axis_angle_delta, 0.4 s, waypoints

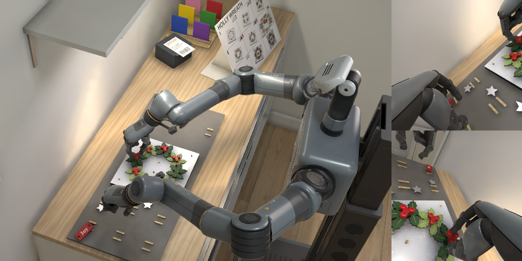R 650 28 68, 1 2 -100, 80 60 2, 7, tips 17 29 123, 25 61 125, 6 45 64, -14 42 57. L 614 287 101, 0 0 -100, -98 20 0, 17, tips 17 -23 123, 26 -69 125, 6 -44 74, -13 -40 67. Base. Camera 242 1154 1486, 12 -67 -73, -96 -26 7

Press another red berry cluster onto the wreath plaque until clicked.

right position: -0.1 0.0 -0.6; rotation: 0.70 0.70 -0.10 0.2; gripper: 0.0; thumb: 0.4 1.4 -0.4; index: -0.1 -1.3 -0.4; middle: 0.0 0.0 0.0; ring: 0.0 -0.1 0.1
left position: 0.0 0.0 0.0; thumb: 0.0 0.0 0.0; index: 0.0 0.0 0.0; middle: 0.0 0.0 0.0; ring: 0.0 0.0 0.0
